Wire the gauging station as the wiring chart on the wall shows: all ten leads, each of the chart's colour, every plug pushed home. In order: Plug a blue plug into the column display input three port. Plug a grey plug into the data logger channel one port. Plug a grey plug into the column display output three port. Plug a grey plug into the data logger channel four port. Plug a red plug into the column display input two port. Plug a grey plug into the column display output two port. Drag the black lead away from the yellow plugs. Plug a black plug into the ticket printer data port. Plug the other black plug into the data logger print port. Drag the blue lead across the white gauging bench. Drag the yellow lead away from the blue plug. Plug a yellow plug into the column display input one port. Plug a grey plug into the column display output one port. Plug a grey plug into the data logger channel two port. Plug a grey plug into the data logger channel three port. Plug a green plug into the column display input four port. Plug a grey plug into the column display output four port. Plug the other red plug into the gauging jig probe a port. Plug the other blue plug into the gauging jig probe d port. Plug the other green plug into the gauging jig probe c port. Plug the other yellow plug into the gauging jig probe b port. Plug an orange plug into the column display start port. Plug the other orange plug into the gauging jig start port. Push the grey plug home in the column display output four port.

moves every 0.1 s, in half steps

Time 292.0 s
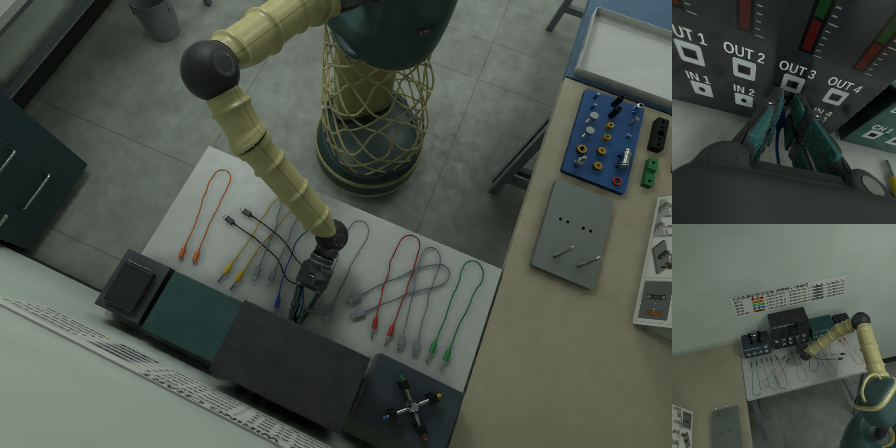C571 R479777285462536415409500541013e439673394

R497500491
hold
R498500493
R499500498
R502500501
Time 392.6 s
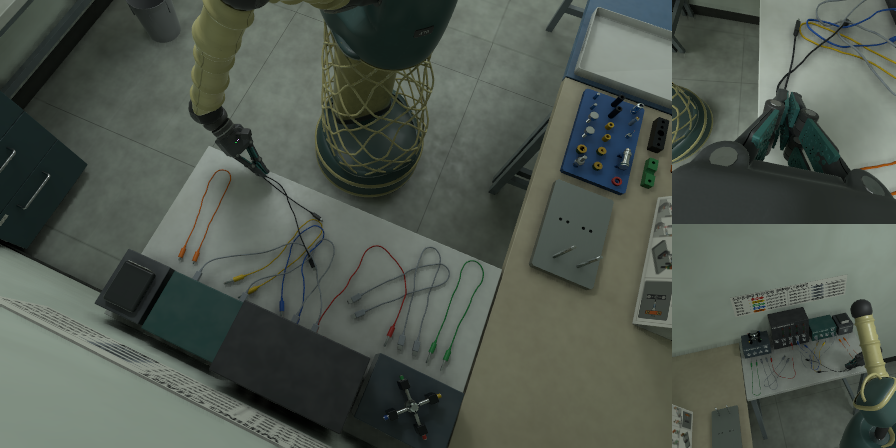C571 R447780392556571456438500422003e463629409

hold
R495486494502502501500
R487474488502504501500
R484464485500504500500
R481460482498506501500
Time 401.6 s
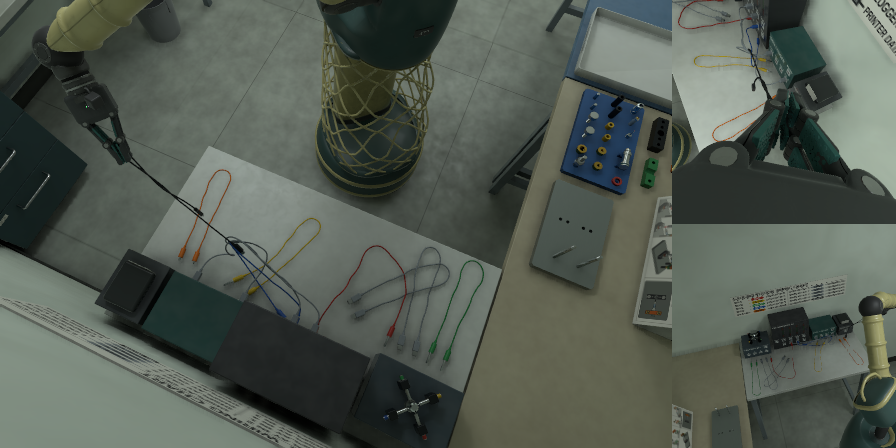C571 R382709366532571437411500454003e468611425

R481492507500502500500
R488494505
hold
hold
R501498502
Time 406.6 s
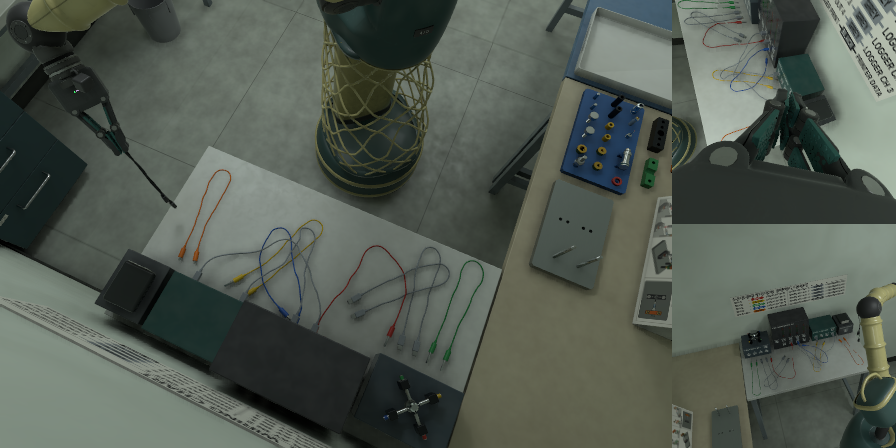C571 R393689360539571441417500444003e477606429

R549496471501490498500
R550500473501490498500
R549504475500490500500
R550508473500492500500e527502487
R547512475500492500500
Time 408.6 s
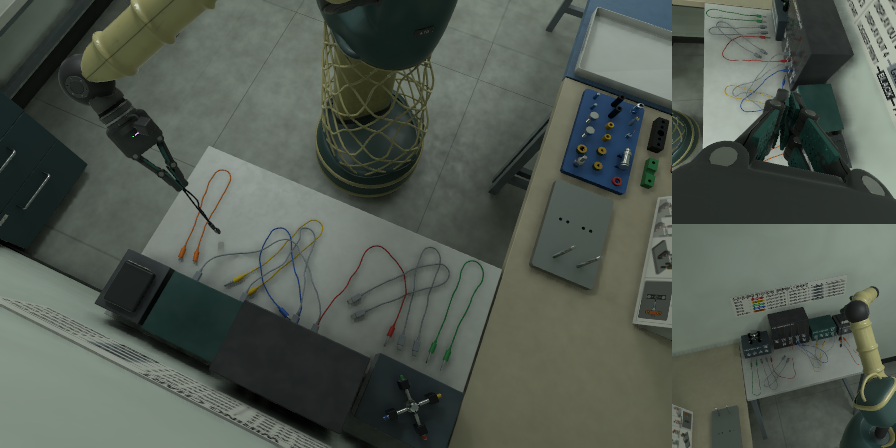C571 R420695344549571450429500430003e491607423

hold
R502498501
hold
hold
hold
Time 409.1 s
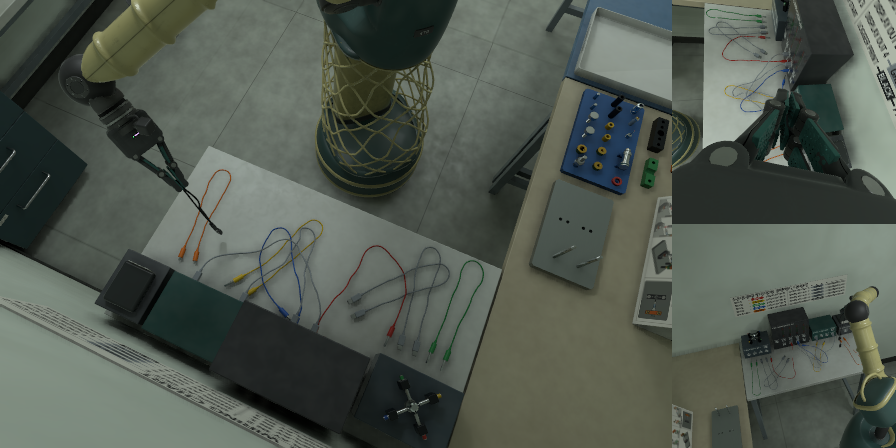C571 R420695344549571450429500430003e491607423

hold
hold
hold
hold
hold
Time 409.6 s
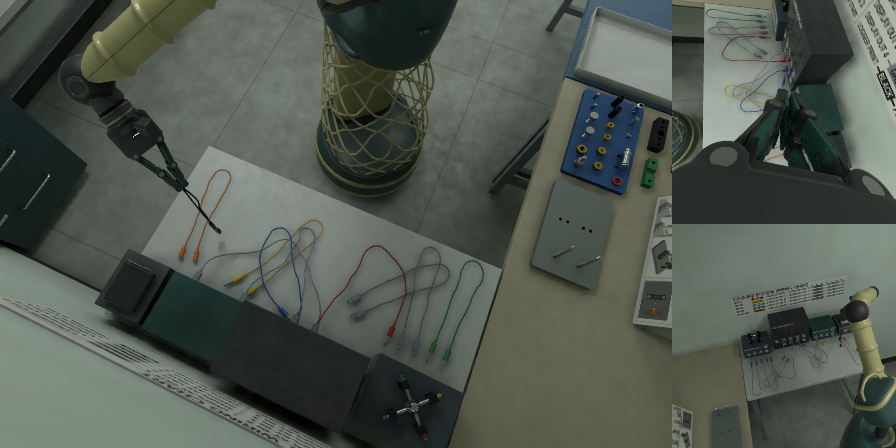C571 R420695344549571450429500430003e491607423

hold
hold
hold
hold
hold
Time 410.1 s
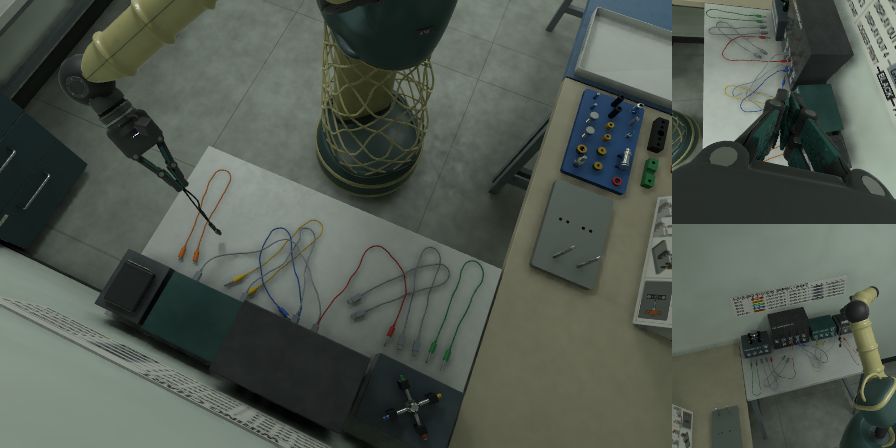C571 R420695344549571450429500430003e491607423

hold
hold
hold
hold
hold
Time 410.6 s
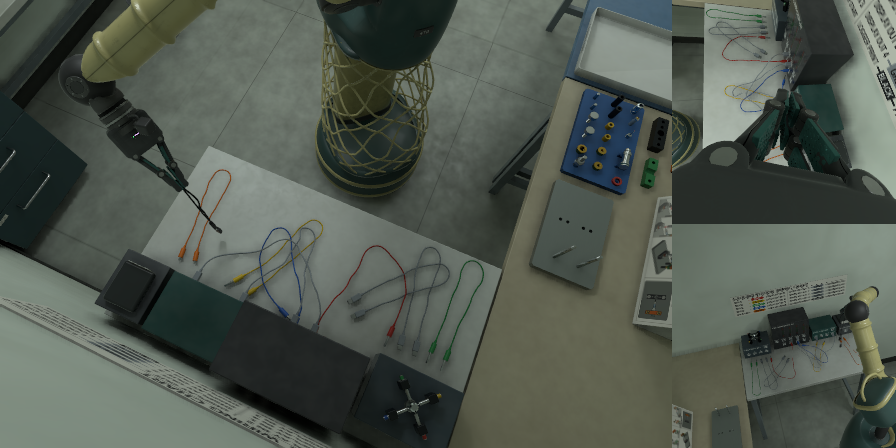C571 R420695344549571450429500430003e491607423

R506510508500498500500
R513520519e505500497
R517530526500496500500
R522536530
R525540533500496500500
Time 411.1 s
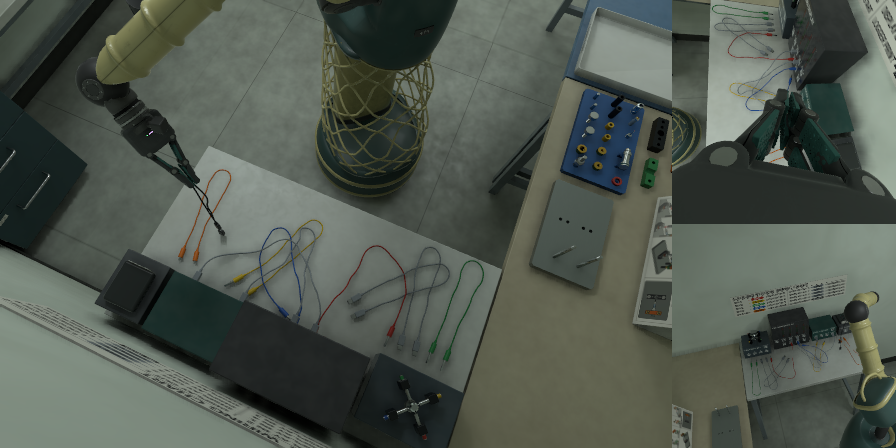C571 R424703350551571451430500428003e492607423

R525538535e510500501
R525536535
R527536535502498501500
R529534536
R528536538500498500500e510498501
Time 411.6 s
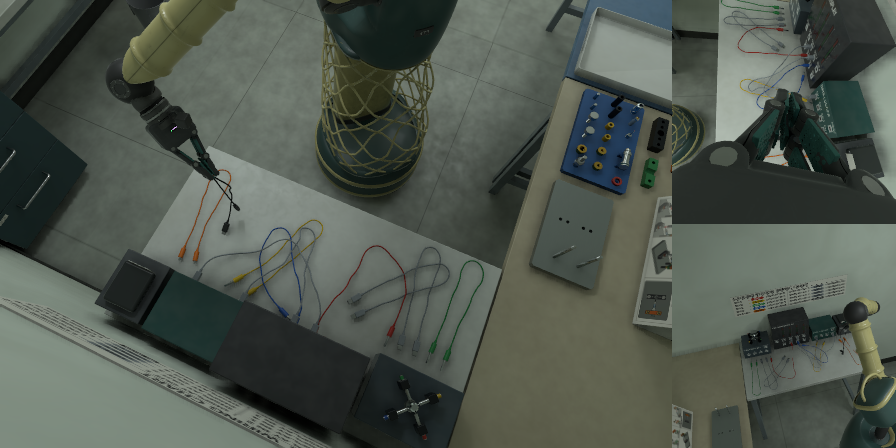C571 R431713359551571452431500427003e495606424

R527536535500498500500
R527536533
R527536535502498501500
R528536538
R528534538500498500500e507500498
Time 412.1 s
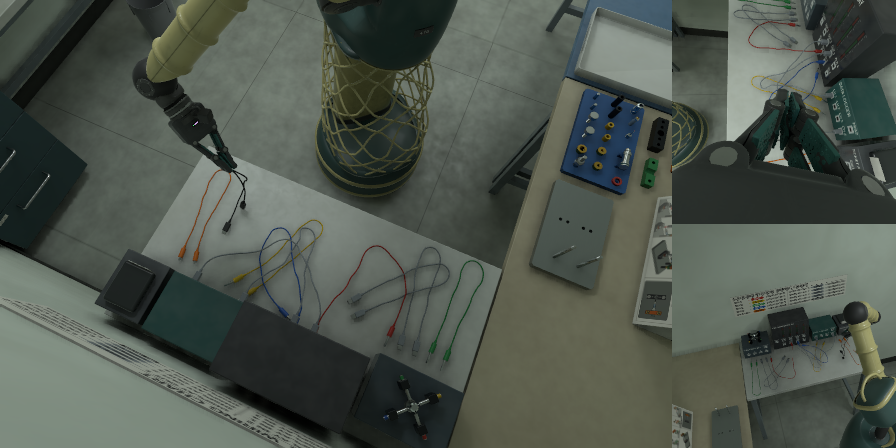C571 R438723369552571452432500426003e497605425

R529534536
R527536535500498500500
R527538535
R527538535502498501500
R527536533502498501500e500506492
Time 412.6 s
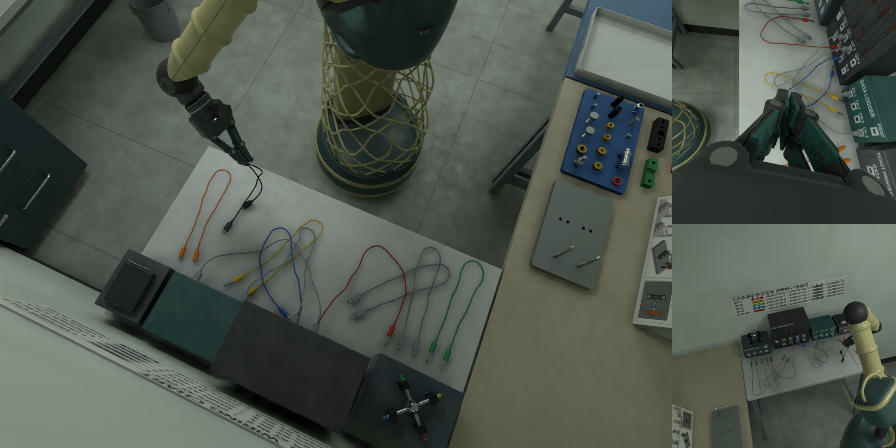C571 R445733378552571453433500425003e497605425

R527538533
R524540532500498500500
R522542532e486510490
R520544531500498500500
R523544528
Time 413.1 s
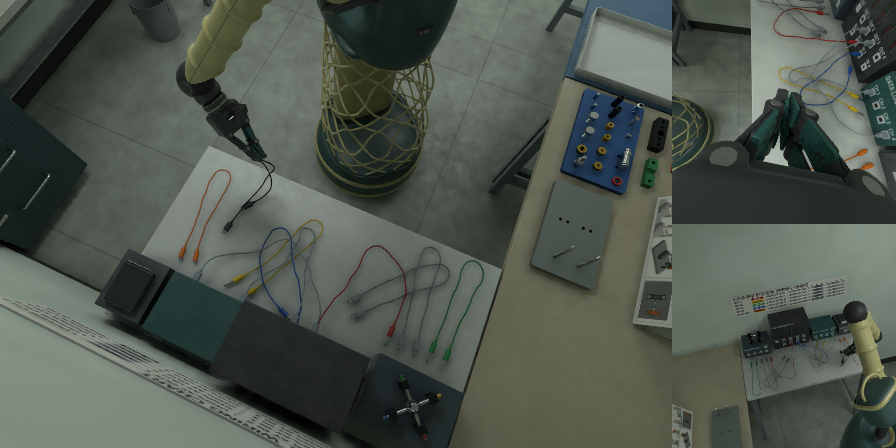C571 R451745387553571454434500425003e493607422

R521544527500498500500e482514482
R520544529502498501500
R520544529502498501500
R522544530
R522544530500498500500
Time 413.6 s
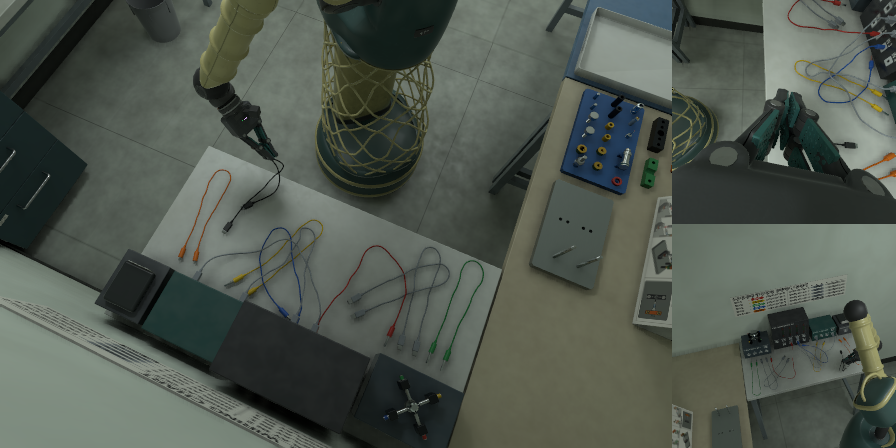C571 R457757394554571455436500424003e488611418

R522544530e475522480
R521542527500498500500
R521540527
R519538527500498500500
R516534524
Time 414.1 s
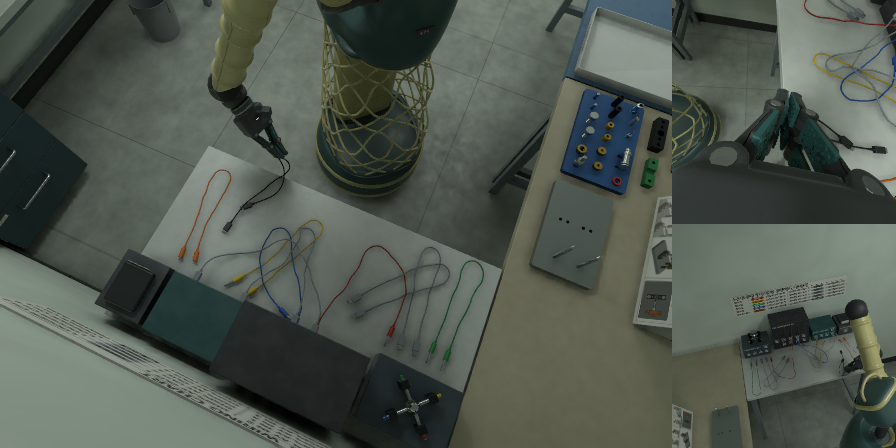C571 R462768402555571455437500423003e480617413

R515530519500498500500e482524482
R513528519
R512526516
R510522516
R509516513
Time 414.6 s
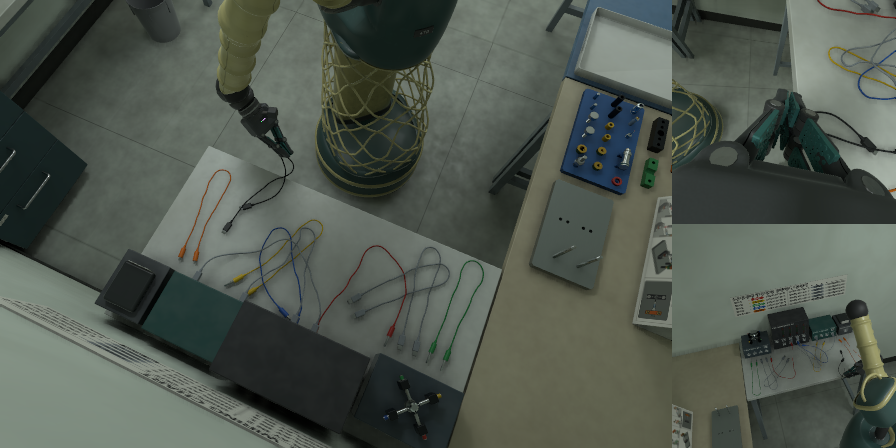C571 R465775406555571456437500422003e474623410

R506510506
hold
hold
hold
R500498500500498500526
hold
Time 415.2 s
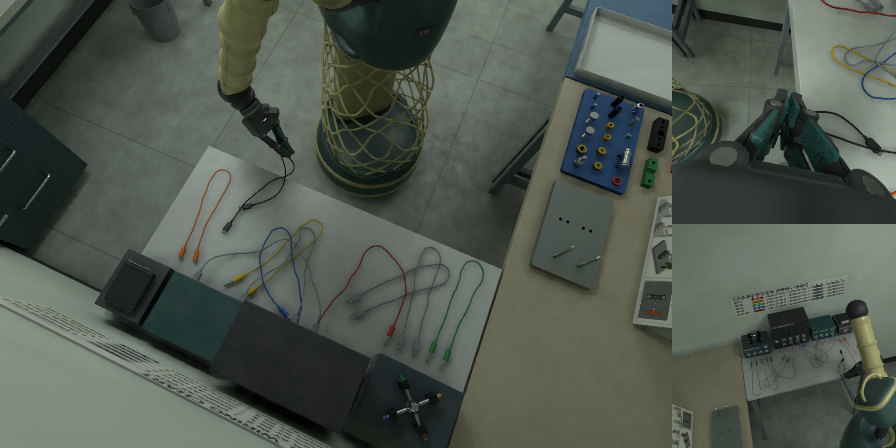C571 R466776406555571456438500422008e473624409

hold
hold
R502492501
R500480500
R500464500
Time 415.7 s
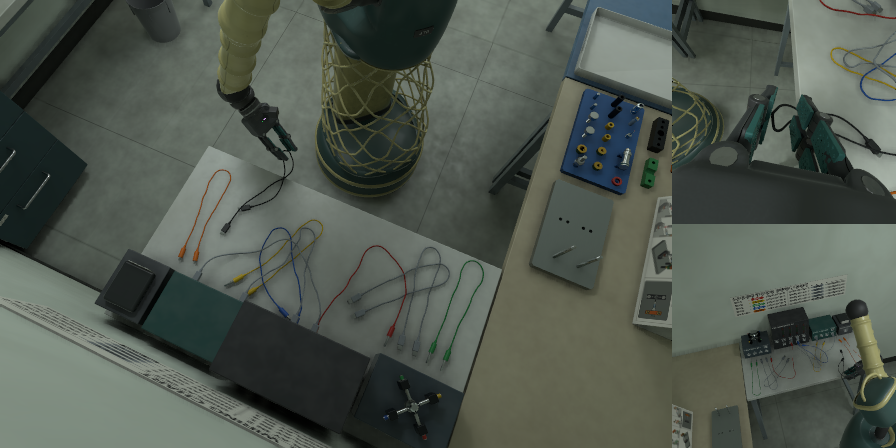C571 R466774406555571456438500422029e474622410

R500452500e541466523
R499444498
R495438490
R484438483
R478442477e542472526
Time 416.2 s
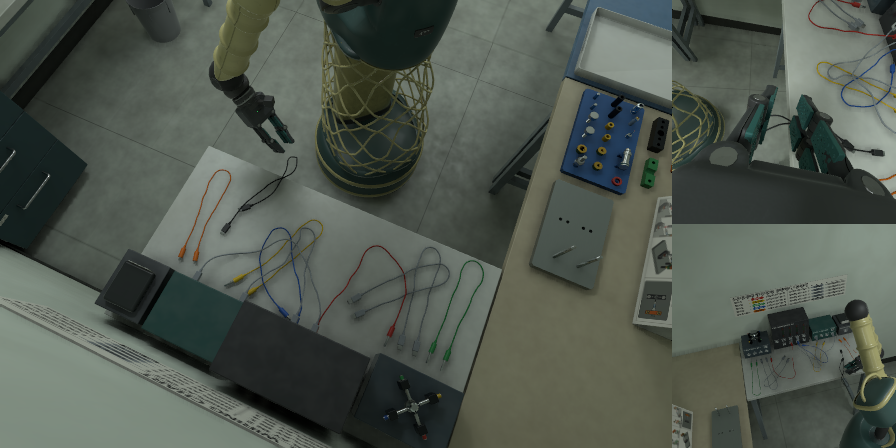C571 R464759404555571456438500422029e486611419

R474446469
R475452467
R474456469
R475458472
R477460474e519490508
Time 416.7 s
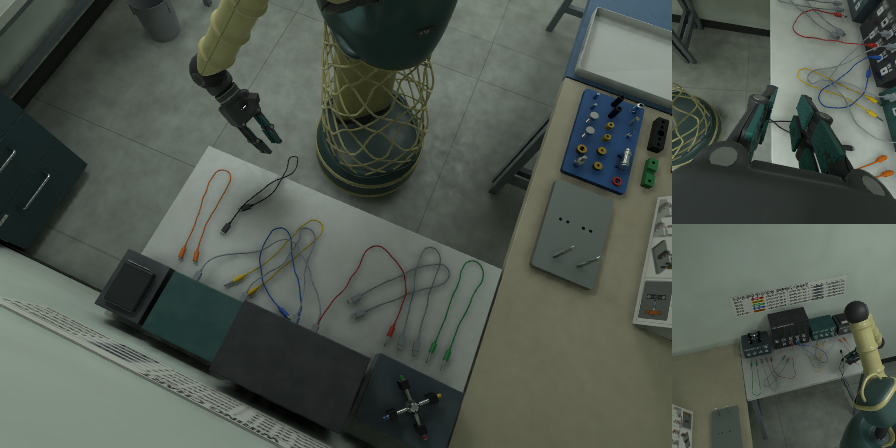C571 R457747396555571457438500421029e493606424

R478464475
R482468478
R483472480
R484472483
R486474483
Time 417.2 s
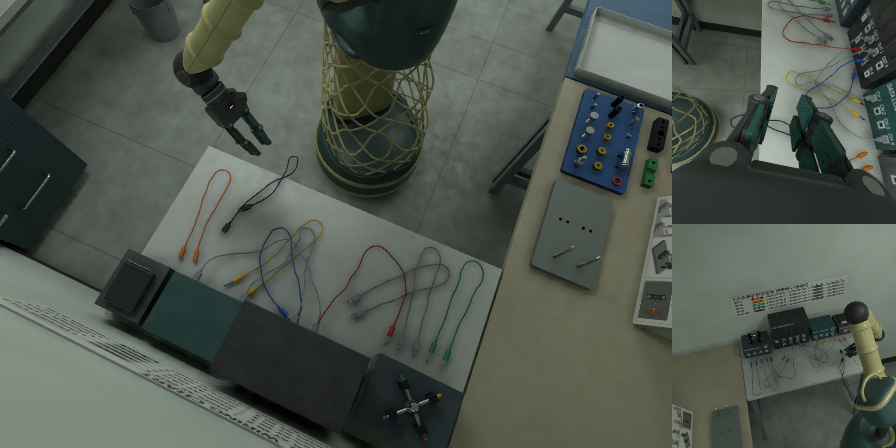C571 R451738390555571457438500421029e496605426

R491480487
R495490494
hold
hold
hold
hold
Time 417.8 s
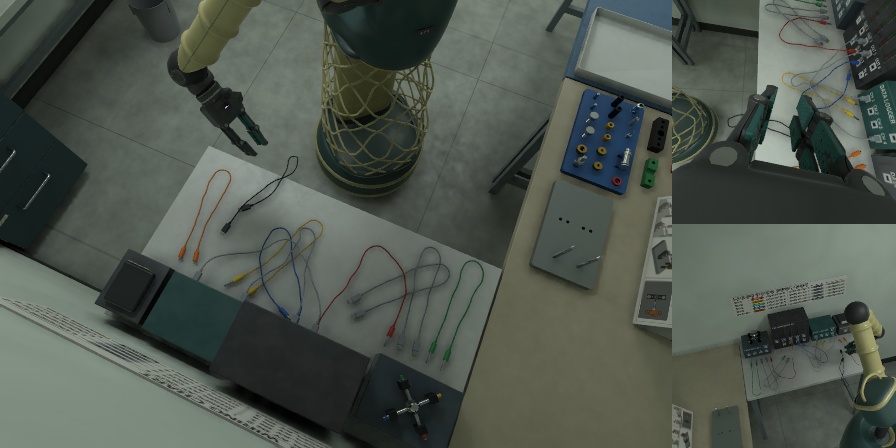C571 R450736389555571456438500421029e497604427

R499502502502502501500
R497508503504502501500
R496514505507502504500e499502498
R494518506509504505500e495498503
R491522510511504505500e491498503
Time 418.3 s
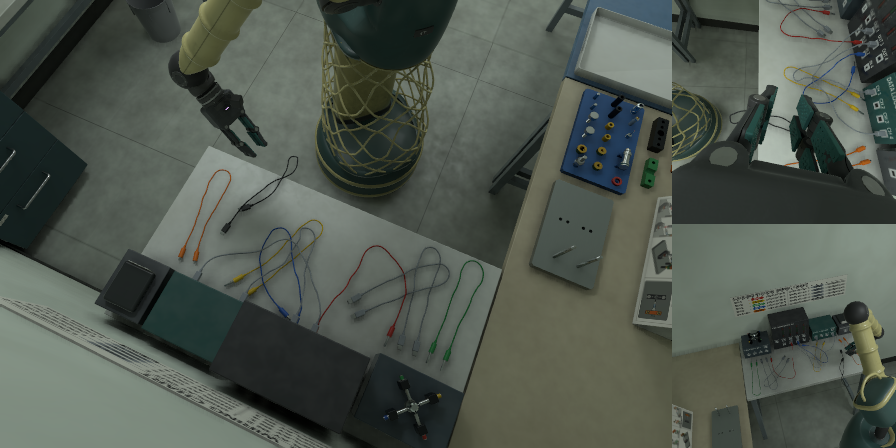C571 R449738389553574459436502423029e496604426

R488526513512506508500e489500503
R483532514516506509500e489500503
R481536515517508512500e486500504
R478538516519508514500e484498504
R475540520518510516500e484498504
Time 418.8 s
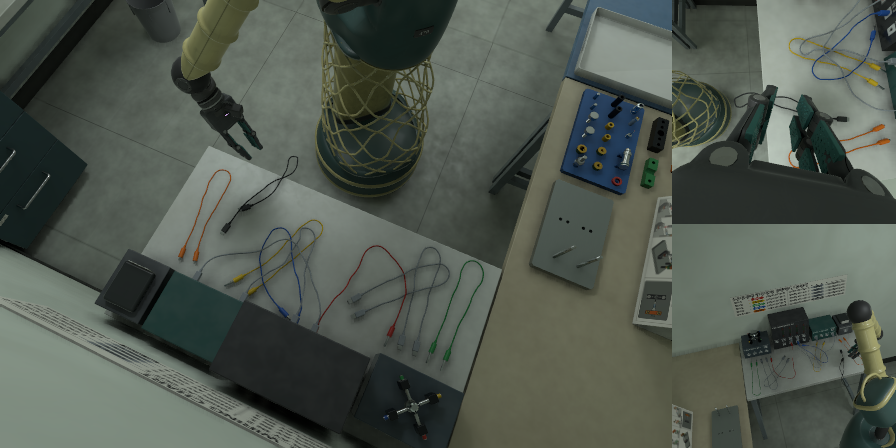C571 R444747393543584467431507428029e492604427

R473542521519510518500e482500503
R469542520519510518500e482500505
R464540521519512520500e479500506
R461540519518512524500e479500506
R457538516517512528500e479500506
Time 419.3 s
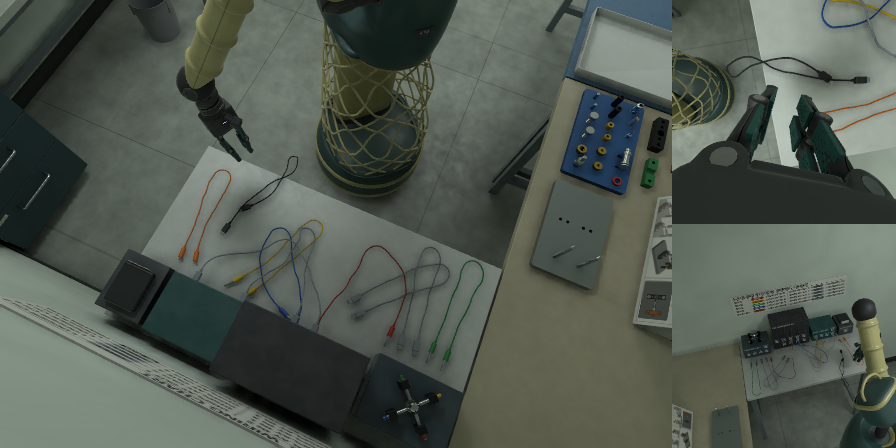C571 R435759398525594479423506436029e485604429

R454536513514512529500e477500506
R453532511512512531500e477502506
R450526506509512532500e475502507
R448522501507512533500e473502506
R447516494502512534500e473502506
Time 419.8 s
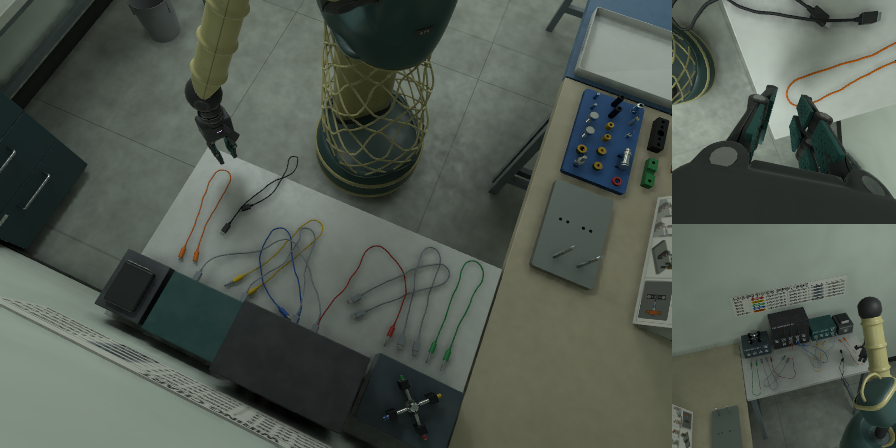C571 R421768400496599487417489445029e477605430

R448510486498512535500e472502508
R448504480493512536500
R450498472489510536500
R456494468483510535500e462504514
R464494462478512531500
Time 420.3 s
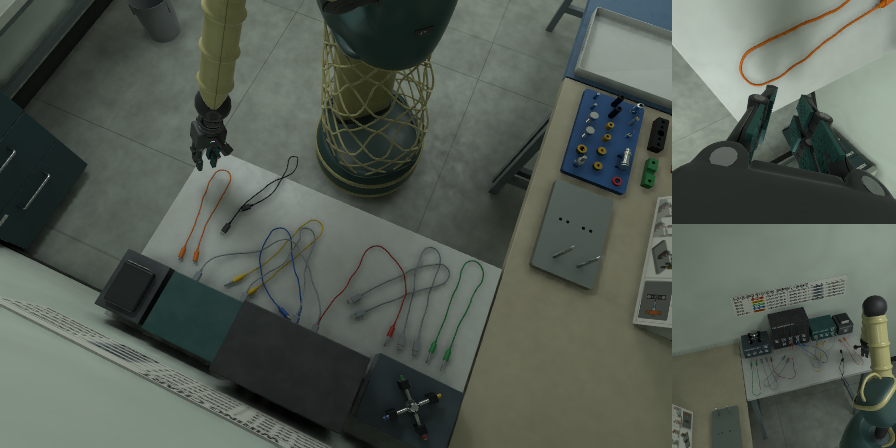C571 R408769394464592482420460456029e469606432

R476498455470518522500e445512517
R490502451464522514500e437516516
R503504449460522509500e430520516
R513504450457522504500e428522516
R519502451455520497500e430526516
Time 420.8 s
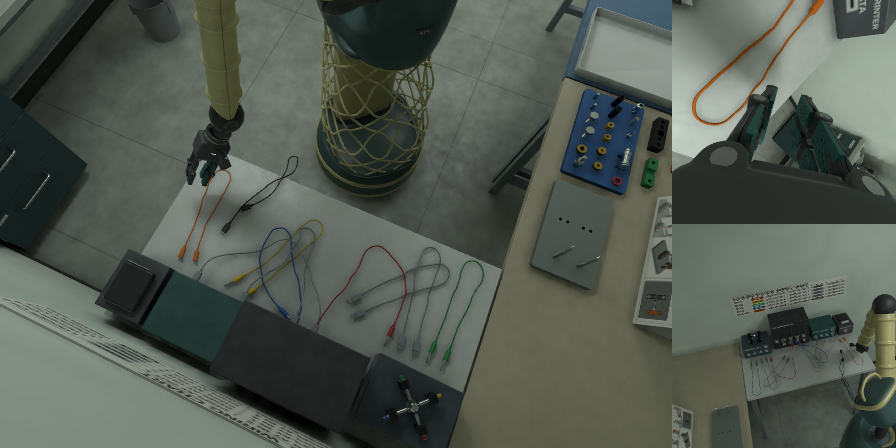C571 R406770381448577463420441488029e454610436

R523500451454518492500e434528517
R528494450453518490500e436528518
R529490452453516490500e440528517
R529486454454514488500e443530514
R531482455454512486500e448528513
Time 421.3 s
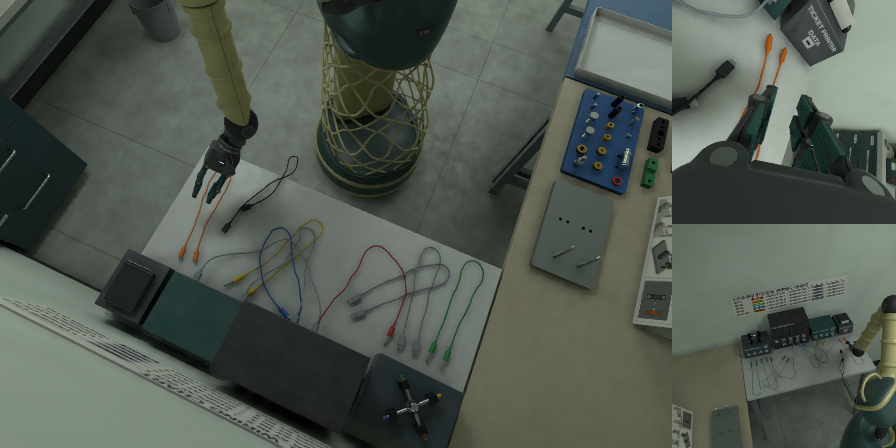C571 R412768368447562442416452525029e439618439

R531478459457512485500e452528513
R530478463459510483500e455528511
R529478467463508484500e459526511
R528476471465506485500e464524508
R524478476469506486500e469522507
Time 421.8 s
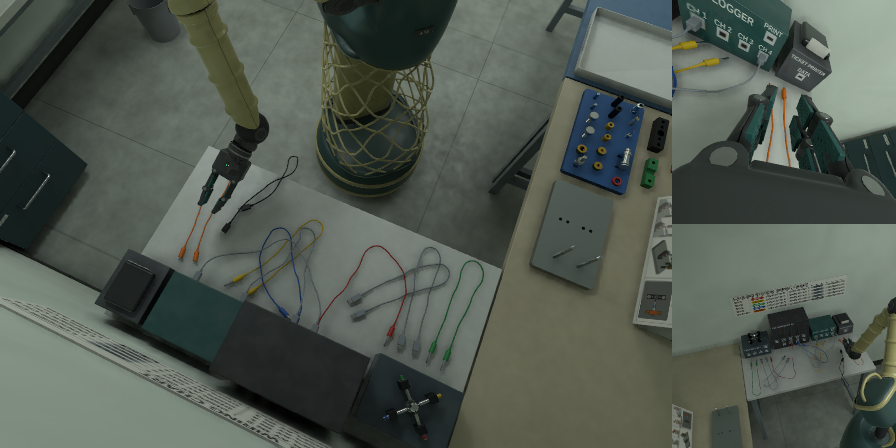C571 R420762358449546427414478546029e428624441

R521478479472504487500e473520506
R518480482474504488500e477518506
R514484488480502490500
R513488491485502493500e486512504
R510488495489502495500
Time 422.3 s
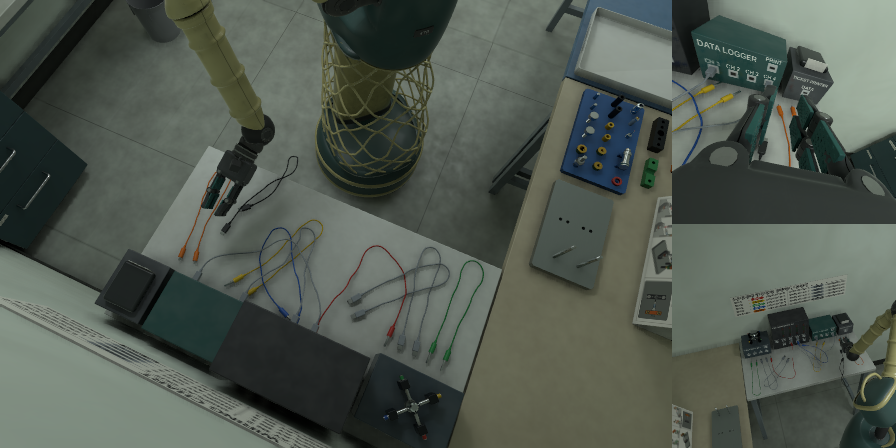C571 R424757354451536421415497552029e423628443

R507492496493500496500e496504499
hold
hold
R500500500
hold
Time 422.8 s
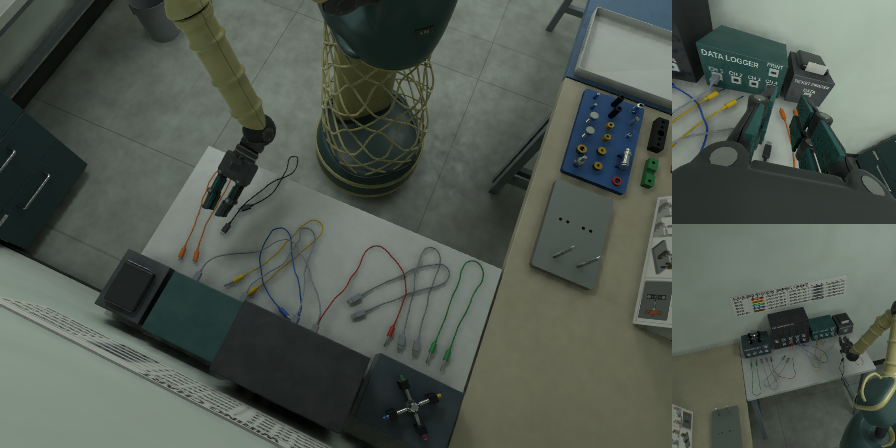C571 R425757353451535420414500552029e422629443

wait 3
R502498501
hold
hold
R502512501e515502477
R502526501e526506456
R502540501e512522454
R500546500
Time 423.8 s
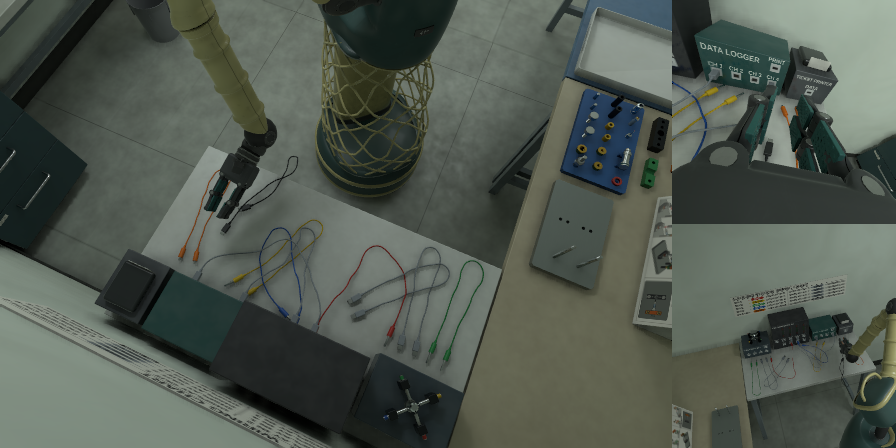C571 R425761353451535420415500552029e425630436

R499546502
R499540502
R502534501e486536479
R502530501
R502526501
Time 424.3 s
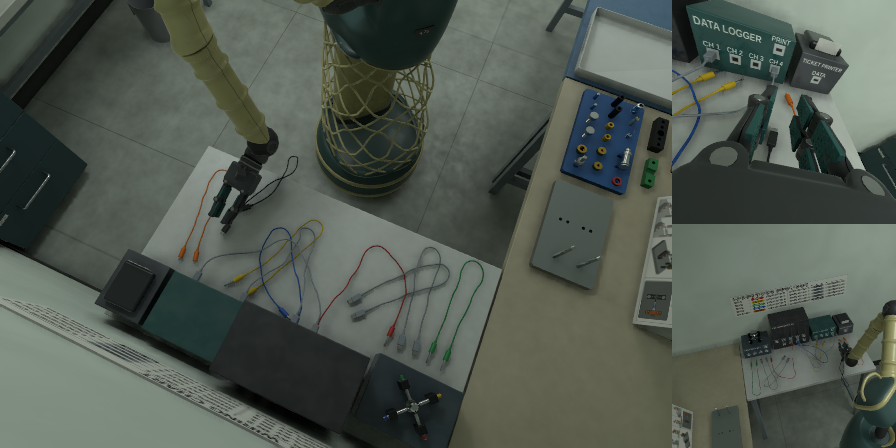C571 R425772353451535420415500552029e420641430

R499524502
R501520502
R502518501
R502510501
hold
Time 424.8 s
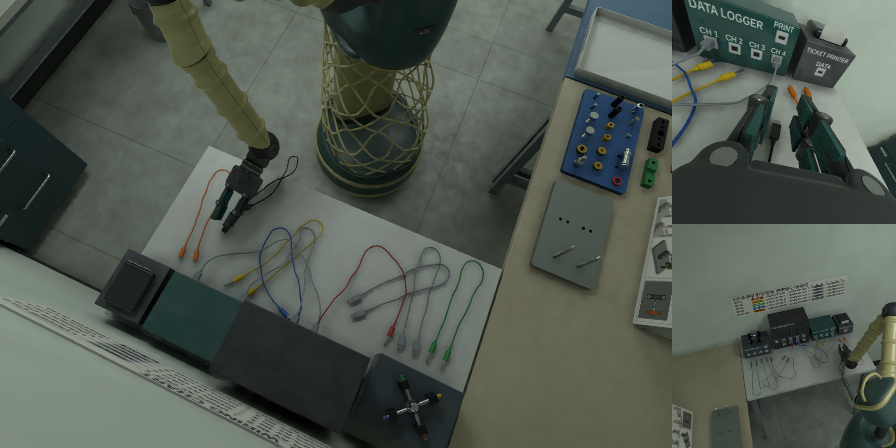C571 R425778353451535420415500552029e417646428

hold
hold
R502510501
R500522500e495524488
R498526499
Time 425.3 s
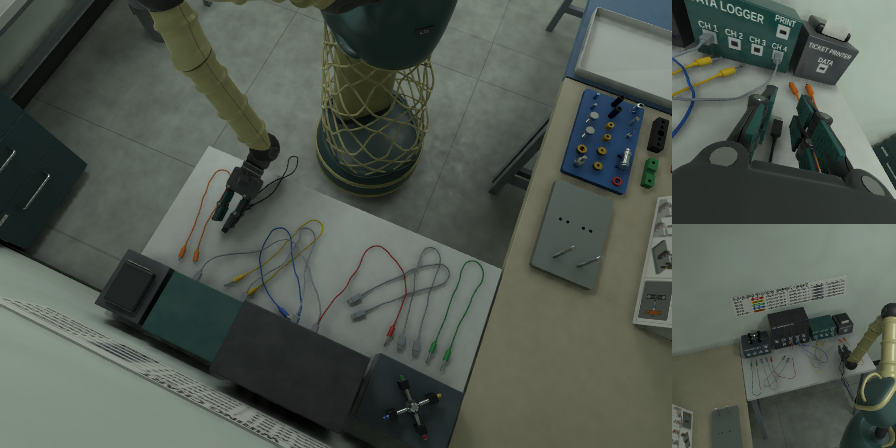C571 R425781353451535420415500552029e417649427

R501524498
R502520501
R501518502
R502514501
R501510498
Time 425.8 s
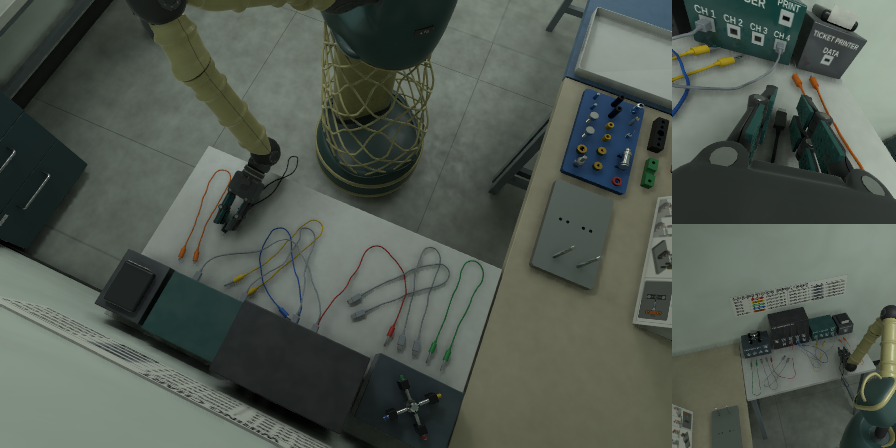C571 R425786353451535420415500552029e414655425

R500504500
hold
hold
R502498501500500500479
hold
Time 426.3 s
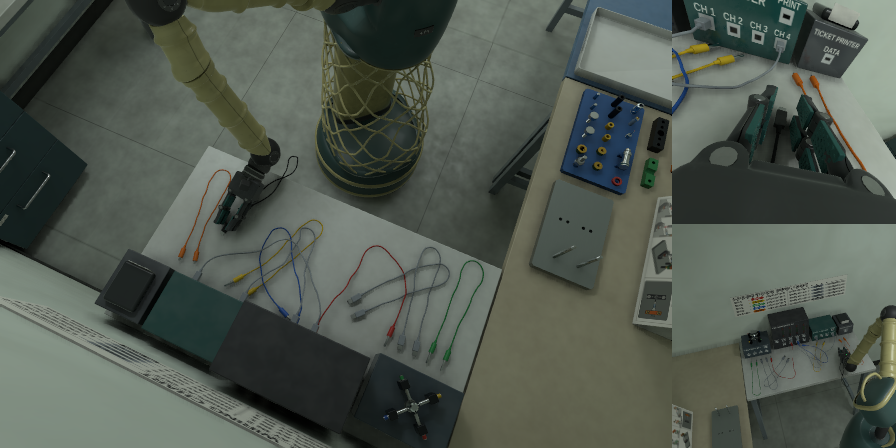C571 R425786353451535420415500552024e414655425

hold
hold
hold
hold
R500484500
R500470500
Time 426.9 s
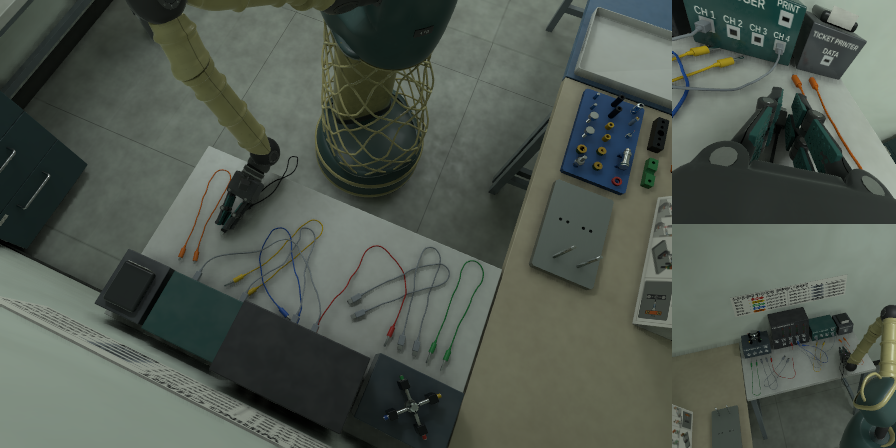C571 R425784353451535420414500552015e414654426

R500458500
R496454499e523454513
R478462491498498501500
R457476483498496501500
R440490477499494502500
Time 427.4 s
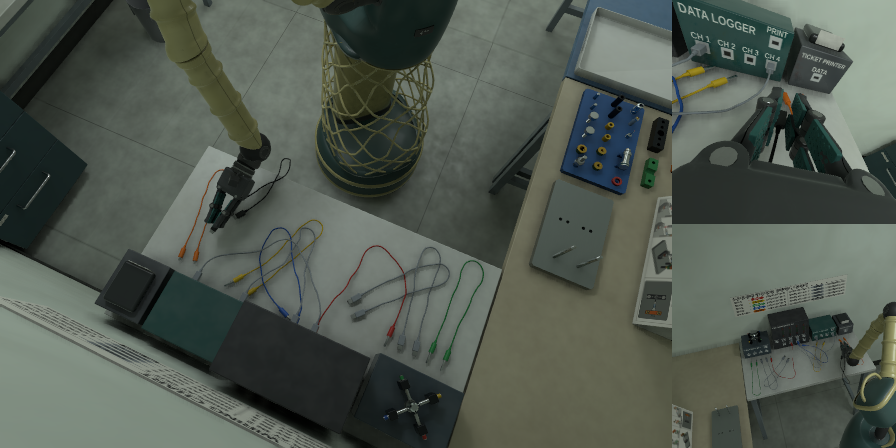C571 R418776350453534418413500550015e417644430

R432498475500494500500e493494515
R434502476498494499500
R436502476498494501500
R440502477499494502500e489508509
R446502479500494500500
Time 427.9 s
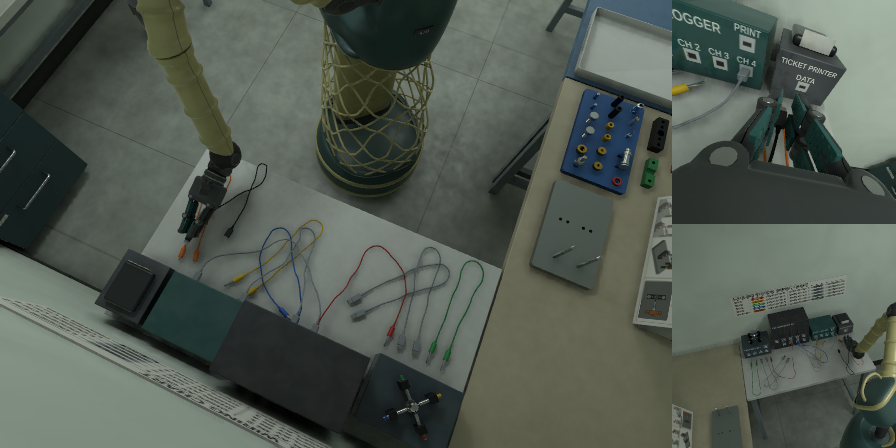C571 R401777343458533415411500545015e414645434

R451502481500494500500
R457500483
R461500484498496501500e491510501
R468500482498496501500
R474500482
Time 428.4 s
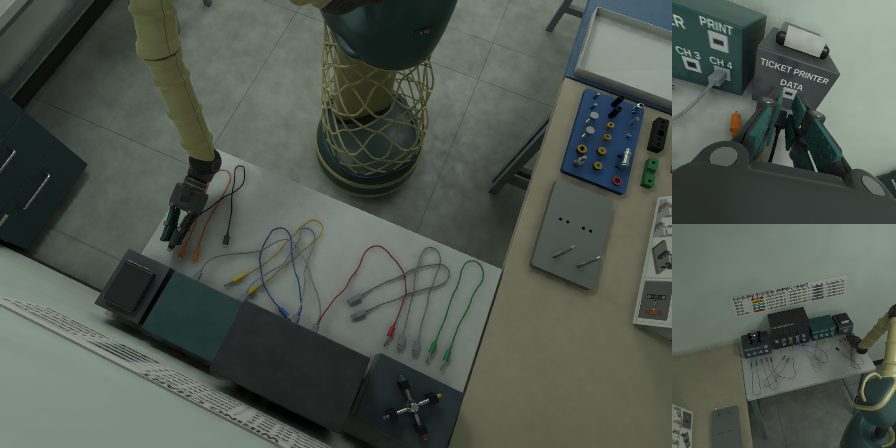C571 R390777338461532413409500541015e411648435

R481498482
R486498483500498500500
R491498483
R494496486
R497494489
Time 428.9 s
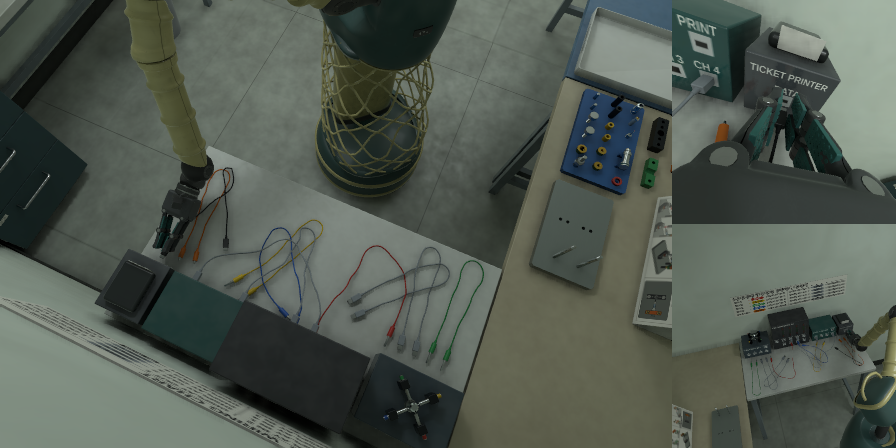C571 R386778333462532413408500540015e410650435

R499496491
R500496494
R501496496
hold
hold
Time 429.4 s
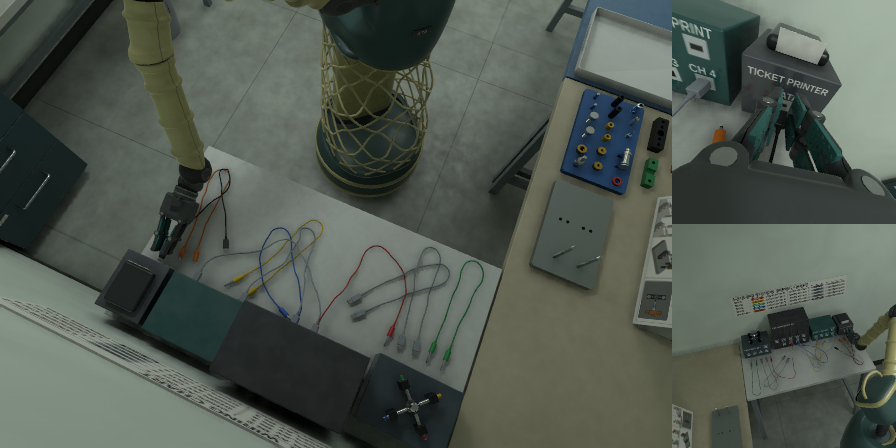C571 R385777332462532413408500540015e410650435

hold
hold
hold
R505498504
hold
hold
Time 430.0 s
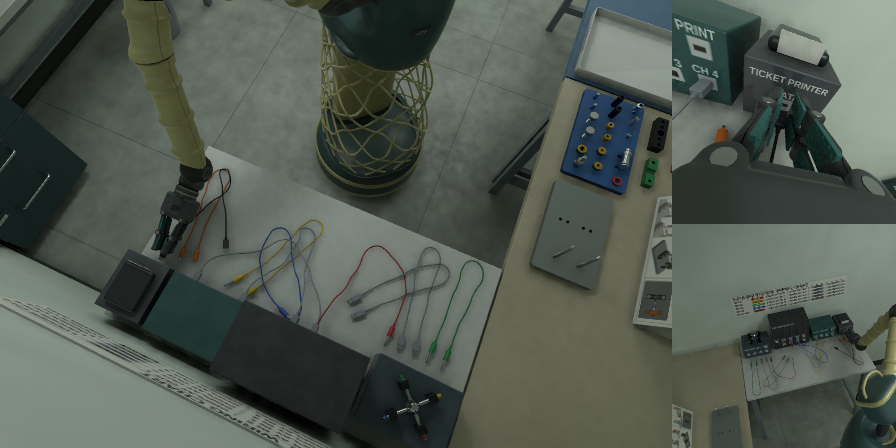C571 R386777332462532413408500540015e411649435

hold
hold
R499502496
R496504493
R494504492
